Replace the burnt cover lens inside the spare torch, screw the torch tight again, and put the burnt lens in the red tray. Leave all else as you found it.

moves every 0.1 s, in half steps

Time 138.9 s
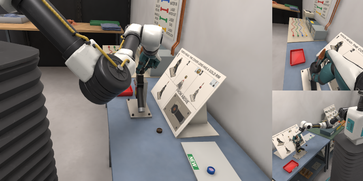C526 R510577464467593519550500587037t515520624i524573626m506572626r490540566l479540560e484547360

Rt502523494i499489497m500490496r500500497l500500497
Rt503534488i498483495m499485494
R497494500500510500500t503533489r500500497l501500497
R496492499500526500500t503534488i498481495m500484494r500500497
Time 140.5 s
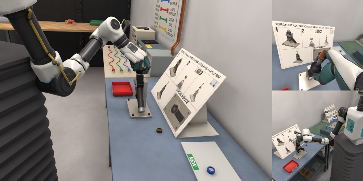C526 R509577464518593533587501450032t510524623i526571625m506571625r490542556l478541551e439567399

R496494499500530497500t514532488r499501499
R496494499500518497500
R497494497500510500500
Rt516532488i495481494m499482493
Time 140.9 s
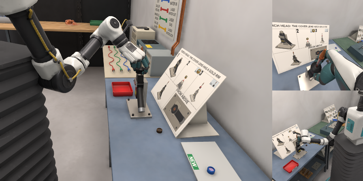C526 R509577464521593531581501441032t509525623i526571625m506571625r490543556l478542551e438565403

hold
Rt518533488
hold
R497496500
Rt514529490i497484495m499485494
Rt507512497i499493498m500494498
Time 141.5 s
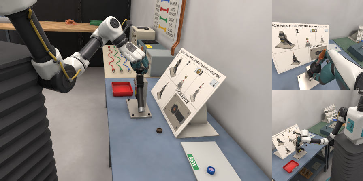C526 R508577464522593530581501441032t510524623i524571625m506571625r490543556l478542551e438565403

Rt500499500i500501500m500501500
Rt500497500i500503500m500503500
Rt501496500i500505500m500505500
Rt503486500i500514500m500514500r500500503l500499503
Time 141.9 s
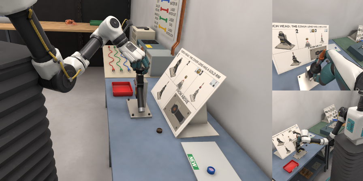C526 R509577464522593530580501440039t510521623i524575625m506574625r490543556l478542551e438565403

Rt504484501r500499504
Rt504489501i499507500m501508500r500498507l501498506
Rt503497501
Rr500500504l500500503
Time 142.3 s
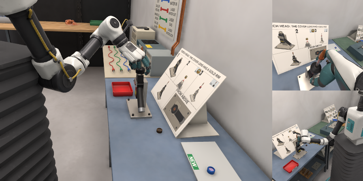C526 R509577464522593530580501440064t514506624i524586625m506586625r490541562l479539557e438565403

Rr500500502l500500502
R493500490499496499500r500500502l500500502
R489506477497492500500
R488516459496486501500r500500502
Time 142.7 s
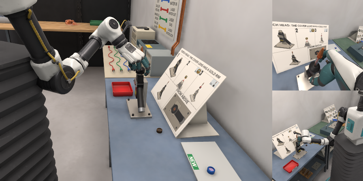C526 R508578462521593530582500442063t515507625i523586626m507586625r490541565l478539559e437566401

R492522443494482503500
R505534428491480503500
R519544420487478501500
R536552411483478500500
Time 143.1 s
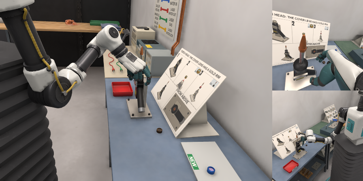C526 R509585448515595527589498455063t515507625i523586626m507586625r490541566l478539559e440570383

R551554411480480503500
R560556416476484507500
R565556423474490508500
R560556433476496510500
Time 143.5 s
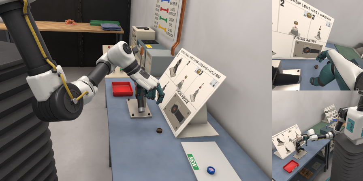C526 R521598429509599512594496466063t515507625i523586626m507586625r490541566l478539559e455566362

R552552444479500510500
R539548459484502507500
R527542471489502506500
R514536483
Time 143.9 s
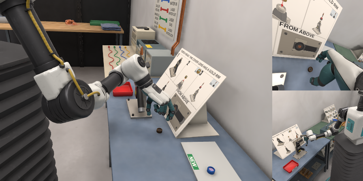C526 R529609419503600500594498466063t515507625i523586626m507586625r490541566l478539559e462562358

R506530492
R499520499
hold
hold
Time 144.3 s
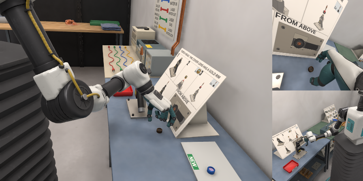C526 R530614418502600500594498466063t515507625i523586626m507586625r490541566l478539559e461563359

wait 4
R500498503
hold
hold
hold
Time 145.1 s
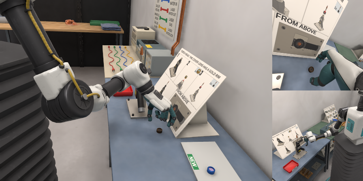C526 R531614418503600500594498466063t515507625i523586626m507586625r490541566l478539559e461563359

R500506500t500508500i500496500m500495500
R503518500t500510500
R503532500i500495500m500495500
R500538500t500503500i500495500m500495500
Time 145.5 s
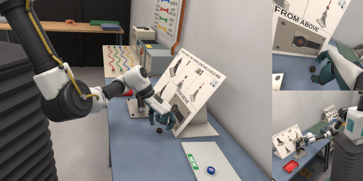C526 R531619418502600500594498466049t515516625i523581626m507580625r490541566l478539559e460563361

R499534501t500501500i500495500
R499520501t500502500i500499500m500498500
R499508501t501510498i500496499m500496499r500500498l501500499
Rt500500499i500499500m500499500r500499500l501500500
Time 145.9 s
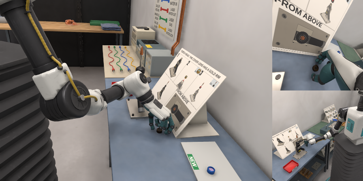C526 R531624418502600500594498466039t515522624i523576625m507576625r490541565l479539559e458564362

hold
Rr500500501
Rt500498501l500500501
hold
Rt500506500i500494500m500494500
Rt500513500i500488500m500488500
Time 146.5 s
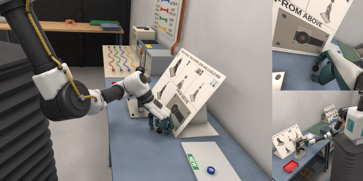C526 R531624418503600500594498466042t515518625i523576626m507575625r490540566l479539560e458565362

Rt500512500i500488500m500488500
Rt500511500i500488500m500488500
Rt500504500i500494500m500495500
Rt500500499i500499499m500499499
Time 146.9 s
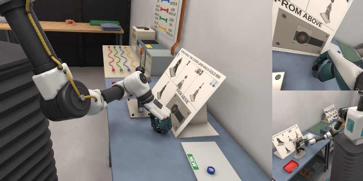C526 R531624418503600500594497466018t515529625i524562626m507562626r490540566l479539560e458564362

Rt501506498i500498499m500498498r500500499l500500499
Rt501512496i499496498m499496497r500500497l500500497
Rt501514496i499494498m499494498
R500494500r500500497l501500497
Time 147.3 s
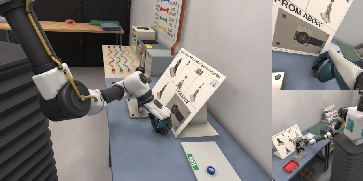C526 R531624418503600500594498466017t515531624i524562625m506562625r490540564l479539557e458564362

R500488500i499493498m500493498r500500497l501501498
R497478500l501501498
R497468500r500500497l500500498
R499456501
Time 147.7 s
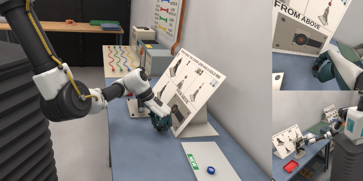C526 R531620418503600500594497466016t515531624i524562625m506562625r490540561l479540555e459564361

R500448503t501513496r500501497l500500498
R499464501499500501500
hold
R499496501r500501498l500501498
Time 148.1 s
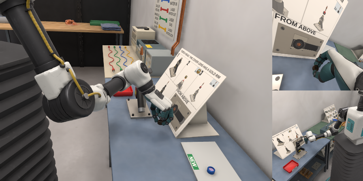C526 R531614418502600499594498466016t515531624i524562625m506562625r490541558l479540553e462562359

hold
hold
Rr500501499l500501499
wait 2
R498490510500492500500
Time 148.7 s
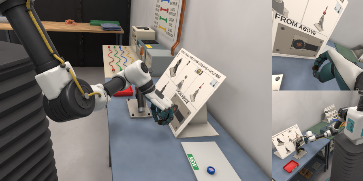C526 R531614418502600499594498466016t515531624i524562625m506562625r490543556l478542551e462562359

R498482521500482500500
R495472530500470500500
R494462537500462500500
R494452548500454500500
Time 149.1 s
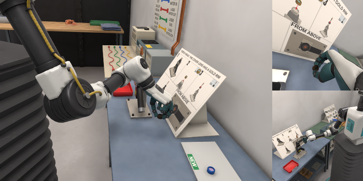C526 R531609424502600499599498485016t515531624i524562625m506562625r490543556l478542551e463562358

R494444559501444499500
R495436569501438499500
R495434575501438499500
R495426583501436496500
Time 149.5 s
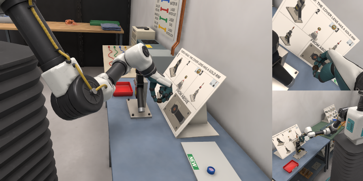C526 R530596437503600501596497527016t515531624i524562625m506562625r490543556l478542551e468559359

R495422592501436496500
R499426596500442500500
R503432600499450504500
R502442610497460508500
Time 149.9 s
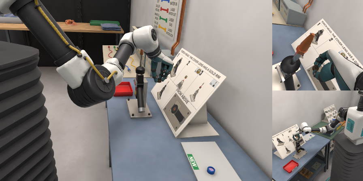C526 R530582457502600502576497565016t515531624i524562625m506562625r490543556l478542551e474556373

R496450619497468511500
R479462621494472508500
R462474618491476503500
R438498608493480499500
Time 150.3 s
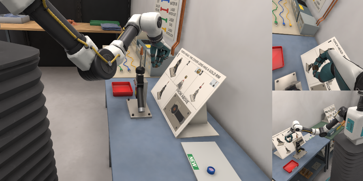C526 R527574483496600497561505579016t515531624i524562625m506562625r490543556l478542551e470552404

R421520597494484494500
R413552580499484493500
R410572568504484493500
R413586548507484496500
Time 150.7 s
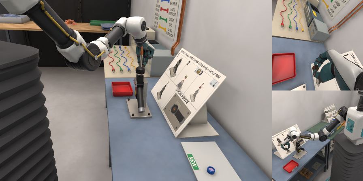C526 R510584501500600495550504586016t515531624i524562625m506562625r490543556l478542551e455552418

R419586534509484497500
R428582523508486500500
R436578518507486501500
R445568512506488500500
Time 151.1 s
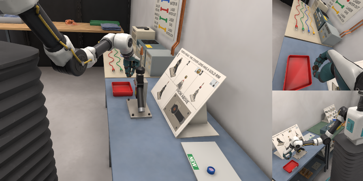C526 R495602507500600500540500591016t515531624i524562625m506562625r490543556l478542551e444556418

R455554508504490499500
R463540505503492500500
R472530502503494500500
R482516501
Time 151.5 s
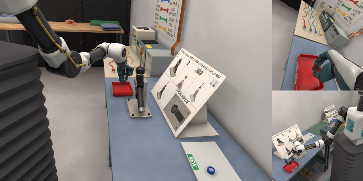C526 R487612509501600502535498594016t515531624i524562625m506562625r490543556l478542551e440558417

hold
R499496499
R499496499
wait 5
R497496497
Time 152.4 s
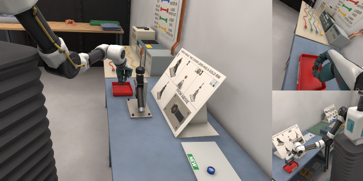C526 R486613509501600503534497594016t515531624i524562625m506562625r490543556l478542551e439558417

hold
hold
hold
R501506496
R503520492
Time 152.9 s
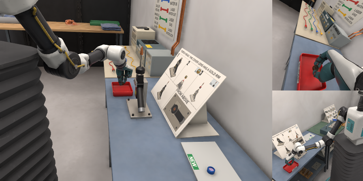C526 R487614508501600503534497594016t515531624i524562625m506562625r490543556l478542551e439558416

R503534492
R501542493
R500536494
R497522497
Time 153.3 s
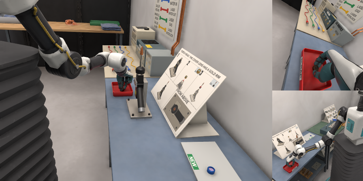C526 R488623507500600502534498594016t515531624i524562625m506562625r490543556l478542551e440558416

R496508499
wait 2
Rt501506499i499496499m500497499
Rt500499500i500499500m500499500
Rt500498500i500502500m500502500
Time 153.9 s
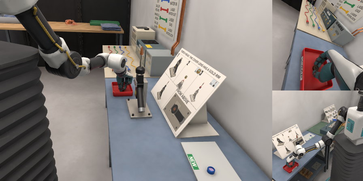C526 R487623507501600503534497594017t515530624i524562625m506562625r490543556l478542551e440558416

Rt500496500i500504500m500504500
Rt500493500i500509500m500510500r500499502l500499501
Rt500491500i500508500m500509500r500499504l501498505
Rt500491500m500506500l500499504
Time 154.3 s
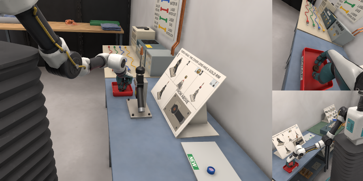C526 R487623507501600503534497594031t515524624i524570625m506571625r490542558l478541552e440558416

Rt500492500m500501500r500499506l501498504
R500492500r500499505l500499504
R500480500t501496501r500499505l500499504
R499464501t501502501r500500502
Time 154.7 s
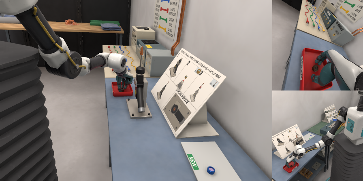C526 R488622507501600502534498594040t515517624i524572625m506572625r490540565l478539558e440558416

R496448501t500504500r500500501
R493434501t500505500l501500501
R494422500r500500501
R494416500
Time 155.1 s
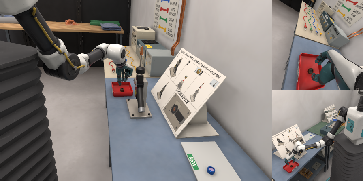C526 R487609508501600503535497594036t515521624i524572625m506572625r490540566l479539559e439559415

R497416500
R497424500
R496436499
R496452499
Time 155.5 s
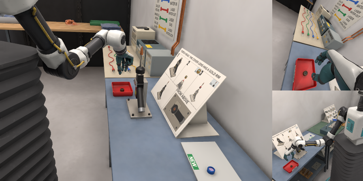C526 R486594508501600503535497594035t515522624i524572625m506572625r490540566l479539560e439559416

R499462499
R500474500
R500484500
hold
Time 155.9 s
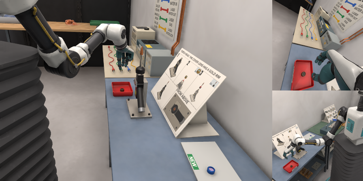C526 R487589508501600503535497594035t515522624i524572625m506572625r490540566l479539560e439558417

hold
hold
hold
hold
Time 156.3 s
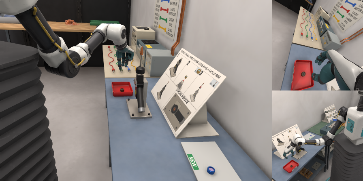C526 R487589508501600503534497594035t515522624i524572625m506572625r490540566l479539560e439558417

hold
hold
hold
